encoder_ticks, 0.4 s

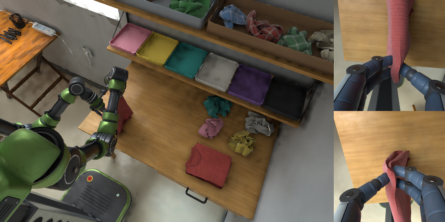R joints -18 25 87 36 -93 115, 596 14 967, 7 0 -100, 0 -100 0, 2, tips 0 -6 144, 12 14 146, -12 13 146. L joints -22 4 117 35 -98 123, 444 9 967, 6 0 -100, 0 -100 0, 4, tips 0 21 144, 12 0 145, -12 0 145. Torso joints 678. Base. Camera 79 -574 2017, 45 22 -86, 46 -89 1
1840,2333,3040,2463,989,3361,2,0,-6,144,12,14,146,-12,13,146,1795,2090,3382,2451,929,3451,4,0,21,144,12,0,145,-12,0,145,678,0,0,2048

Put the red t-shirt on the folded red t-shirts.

1840,2334,3044,2463,985,3364,0,0,12,133,12,-3,139,-12,-3,139,1795,2092,3386,2452,925,3454,0,0,2,137,12,13,138,-12,13,138,695,0,0,2048
